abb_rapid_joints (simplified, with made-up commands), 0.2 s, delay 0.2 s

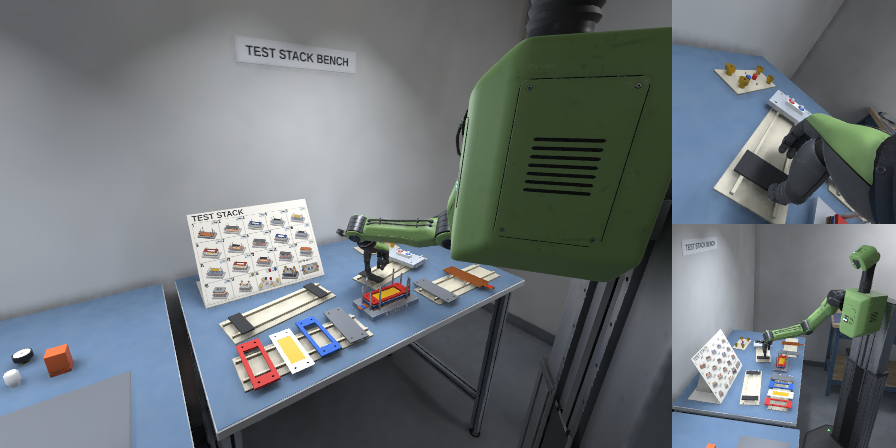R joints 3 38 80 -98 108, 352 -541 49, -3 -6 -100, -42 -90 6, 47, tips 15 16 124, 23 78 125, 6 78 125, -10 40 66. Torso joints 829. Base. Camera 143 435 559, 33 -89 -32, -94 -35 1
MoveAbsJ [2.7,38.3,79.7,-98.0,107.7], v10, fine, tool0;
g_MoveTo 46.9;
Set_thumb [15.1,15.9,124.3];
Set_index [23.4,77.9,125.4];
Set_middle [6.3,77.6,125.4];
Set_ring [-10.0,40.4,66.1];
Set_torso [828.6];
Set_base [0.0,0.0,0.0];

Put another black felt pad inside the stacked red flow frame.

MoveAbsJ [3.2,36.7,76.6,-94.3,107.6], v80, fine, tool0;
g_MoveTo 46.8;
Set_thumb [15.4,16.3,124.4];
Set_index [23.3,78.1,125.5];
Set_middle [6.3,77.2,124.9];
Set_ring [-10.0,40.3,65.4];
